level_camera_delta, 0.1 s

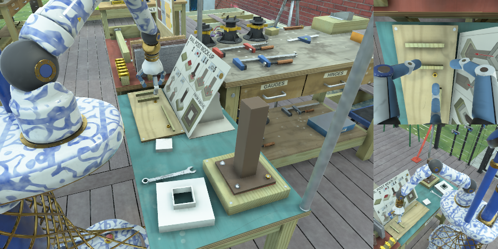R -162 518 1042, -7 98 18, 98 11 -19, 64, tips 0 -40 142, 34 20 142, -35 20 142. Base. Camera 1349, -1 57 82, 100 2 0

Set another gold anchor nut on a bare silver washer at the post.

R495511509501500500501t500500500i500499500m500500500 B500500500
